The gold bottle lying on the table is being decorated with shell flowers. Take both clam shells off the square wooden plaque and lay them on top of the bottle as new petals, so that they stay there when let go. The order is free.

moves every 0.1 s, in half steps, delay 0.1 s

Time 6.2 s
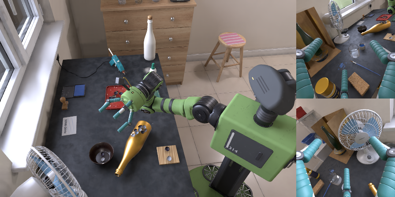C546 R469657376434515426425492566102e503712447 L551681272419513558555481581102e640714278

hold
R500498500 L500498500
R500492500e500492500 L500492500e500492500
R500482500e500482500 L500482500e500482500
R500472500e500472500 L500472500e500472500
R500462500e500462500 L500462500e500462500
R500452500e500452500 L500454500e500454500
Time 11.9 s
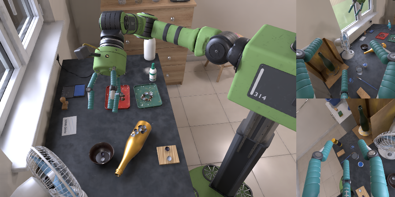C546 R476609346496557418400500505054e499609452 L551603272419513558555481581102e640637278

R540642499541486489500
R541642509541488489500
R539642521537490490500
R536640532533492490500
R533636540527494490500
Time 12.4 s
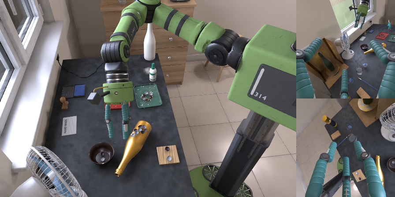C546 R484640348508578438400508497044e500590450 L551603272419513558555481581102e640637278

R533634546523494490500
R531632548517494489500
R531632550513494489500
R529632550507494488500
R529630552503496488500
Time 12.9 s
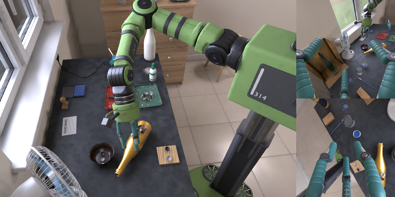C546 R490667357517584449401516494044e498598451 L551603272419513558555481581102e640637278

R532628556499498488500
R534624558495500488500
R538622562493502490500
R542620561491504493500
R548618563492508495500
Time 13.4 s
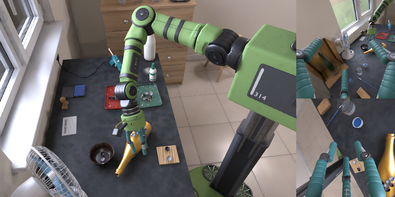C546 R497693368524581446403524493044e500605453 L551603272419513558555481581102e640637278

R552616563492512497500
R558612560492518501500
R566608558492522505500
R574604555497528510500
R578596559503534516500e538568534
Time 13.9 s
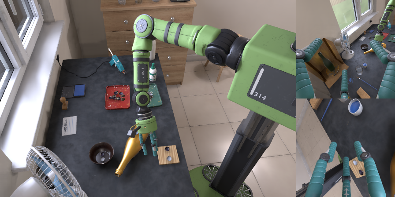C546 R509715380517577438403524504044e502615456 L551603272419513558555481581102e640637278

R576580559511538519500e542562535
R570564560519540521500e542556531
R560552554525538520500
R553548549531536516500
R543548537537532512500
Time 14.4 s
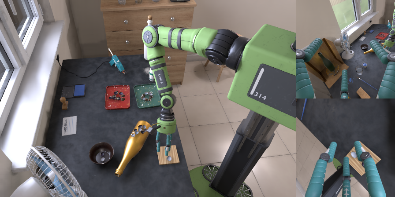C546 R522728390493583445405510529044e509625462 L552603272419513558555481581102e640637278

R534552526541528507500
R525554514544524501500
R518554507546522497500
R512550501546518493500
R508542497543516489500
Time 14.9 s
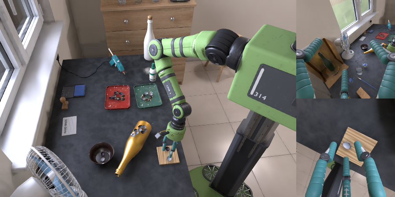C546 R528740394481595476412495548044e517643459 L551603272419513558555481581102e640637278

R504528496532510492500
R504514496
R502506500508502497500
hold
R500500500
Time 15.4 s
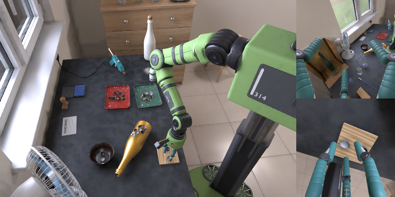C546 R529743394484598491414491551044e517649454 L551603272419513558555481581102e640637278

hold
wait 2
R498518496509500489500
R498532494519500479500
R497542492519500479500
R500538494
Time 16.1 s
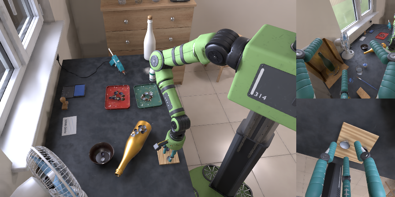C546 R528746393489599495414493551044e517651452 L552603272419513558555481581102e640637278

R502528498
R500518500
hold
hold
R500502500
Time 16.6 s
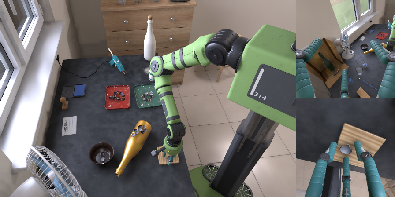C546 R528751393495600500414495550044e517654448 L552603272419513558555481581102e640637278

hold
R500500500500500500471
hold
hold
hold
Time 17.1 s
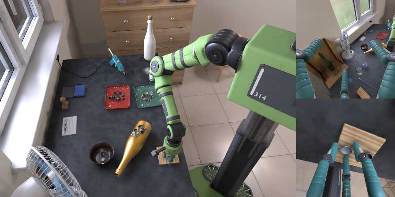C546 R528751393495600500414495550023e517654448 L551603272419513558555481581102e640637278

hold
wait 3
R496480502
R492458503500500502500
R480438507499500512500
R471430512498500526500
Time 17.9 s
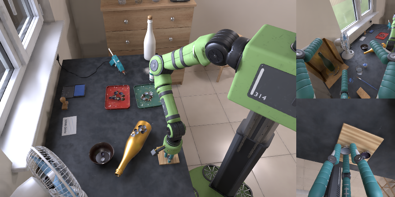C546 R528749393494600500414495550023e516653449 L551603272419513558555481581102e640637278

R465436514495500538500
R461444515493500547500
R461456517493498549500
R457462517493498551500
R449466519495498550500
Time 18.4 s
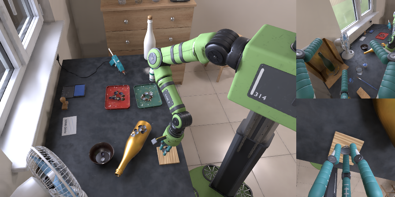C546 R521737396471596497417476550023e515647454 L551603272419513558555481581102e640637278

R439464522495498548500
R418462529499496538500
R396460539
R379464544502494502500
R379472544505492484500
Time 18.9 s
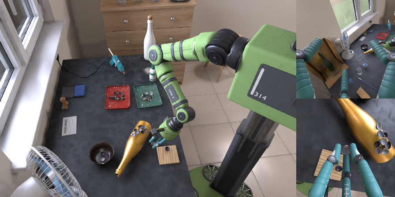C546 R505728402444582493426454549023e512638457 L552603272419513558555481581102e640637278

R394482535506490468500
R419490525507490457500
R449494515507492453500
R468498508505494454500
R484498501502496466500
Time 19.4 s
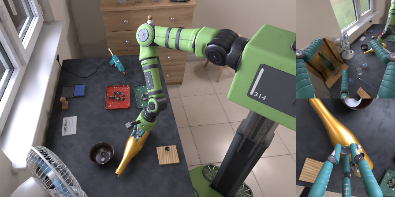C546 R488726408463593495415468543023e503620456 L551603272419513558555481581102e640637278

R492500499
hold
hold
hold
hold
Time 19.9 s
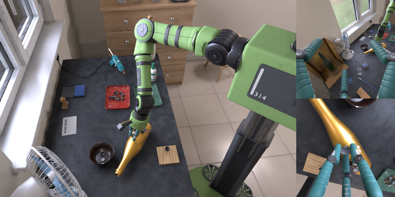C546 R486726408477597495411481541023e502617456 L551603272419513558555481581102e640637278

R498514502507500486500
R498526500510500473500
R498534498508500473500
R500534496
R502528498
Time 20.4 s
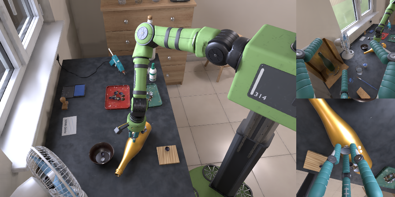C546 R485730408488599499409489540023e502621455 L551603272419513558555481581102e640637278

R502520500
hold
R500504500500500500515
R500502502500500500514
hold
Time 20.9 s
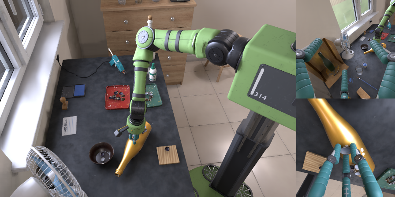C546 R486733408490599500409491540029e503625454 L552603272419513558555481581102e640637278

R500500500
hold
hold
hold
hold
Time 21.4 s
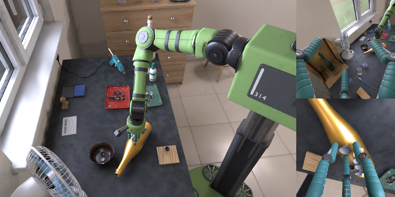C546 R486733408490599499409491540037e503625454 L551603272419513558555481581102e640637278

R504482500500500502500
R512466501500500504500
R528458502501500518500
R542466501502502530500
R550478499501504540500
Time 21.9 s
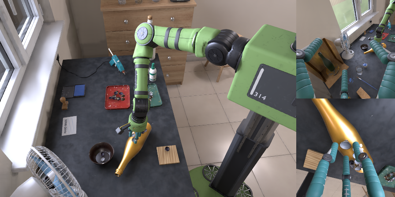C546 R489728408482598500410483540037e502620455 L551603272419513558555481581102e640637278

R550490497499508546507
R552498495495510548500
R554506494493512549500
R562512494491514547500
R576520495489518541500e573614513
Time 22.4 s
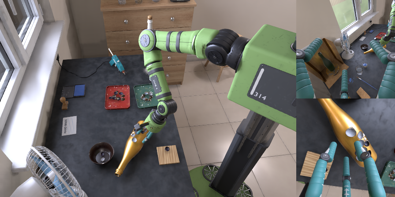C546 R500728408452588501422457546044e508632457 L551603272419513558555481581102e640637278

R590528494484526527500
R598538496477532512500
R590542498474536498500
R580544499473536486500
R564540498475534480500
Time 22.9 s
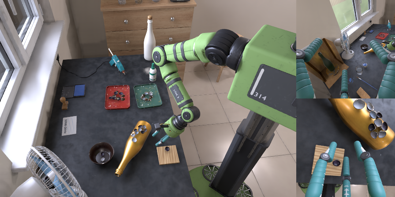C546 R516734407444583500437458565044e520647459 L552603272419513558555481581102e640637277

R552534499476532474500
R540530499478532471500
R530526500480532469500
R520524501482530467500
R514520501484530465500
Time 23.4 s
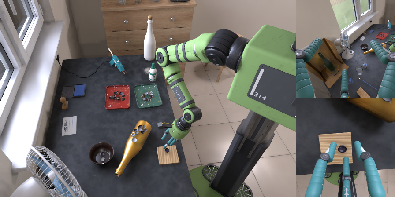C546 R526741407462592497450482585044e523648461 L551603272419513558555481581102e640637277

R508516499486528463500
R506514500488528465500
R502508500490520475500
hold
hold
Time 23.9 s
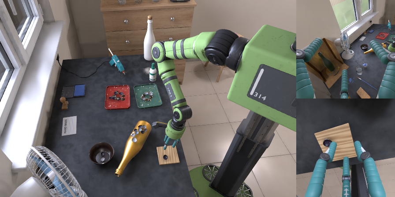C546 R527744407481598494463499593044e519643461 L551603272419513558555481581102e640637278

R500500500
hold
hold
R492500474
R487500451
R483500429
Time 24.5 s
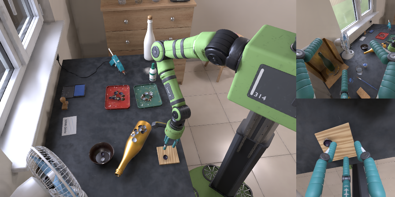C546 R527744406481598494464499593044e519644460 L551603272419513558555481581102e640637277

R485500427
R488500445
hold
hold
hold
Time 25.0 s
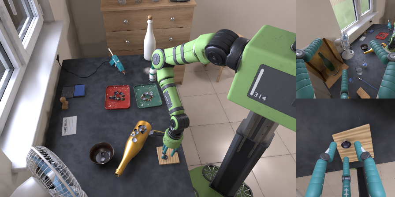C546 R524744395481598494464499593044e519650455 L551603272419513558555481581102e640637278

hold
hold
R498516500505500486500
R496532500510500473500
R494540498510500473500
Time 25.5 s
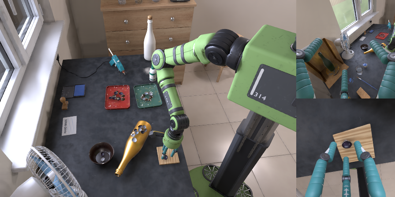C546 R524745395485599495463499593044e518651454 L552603272419513558555481581102e640637277

R498538498
R500528498
R502518500500500496500
R500510500
hold
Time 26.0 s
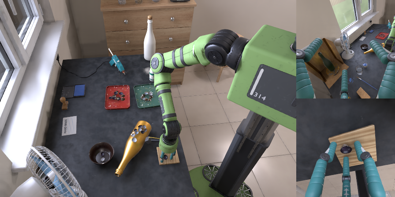C546 R524751394495600499463499593044e518653451 L551603272419513558555481581102e640637277

hold
hold
R500500500500500500471
hold
hold
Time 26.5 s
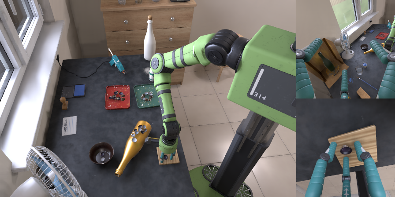C546 R524752394495600499463500593044e518653451 L551603272419513558555481581102e640637277

hold
hold
hold
hold
R500500500500500500490
hold
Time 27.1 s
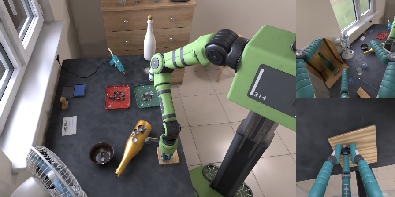C546 R524752394495600499463500593022e518653451 L551603272419513558555481581102e640637278

hold
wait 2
R498480504
R497458508502500502500
R489436519503502514500
R484428529506502526500
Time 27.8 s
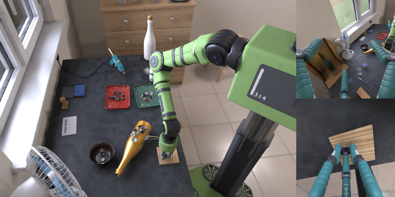C546 R523746396494600499463498593022e516650453 L551603272419513558555481581102e640637278

R480434537506502538500
R479444539509504544500
R479454539507506548500
R475460542507508550500
R473464548505508550500
